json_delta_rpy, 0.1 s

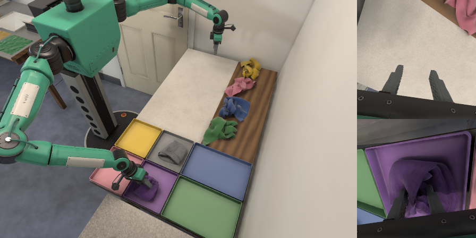R 601 -428 36, 47 2 -88, -88 -4 -47, 36. L 604 504 204, -1 -1 -100, 34 -94 0, 50. Base. Camera 894 -696 1013, -26 56 -79, 91 42 0

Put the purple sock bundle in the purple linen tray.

{"right": {"position": {"x": -2.9, "y": -0.1, "z": 1.9}, "rotation": {"roll": 0.1, "pitch": 0.2, "yaw": 0.3}, "grip": 0.35}}
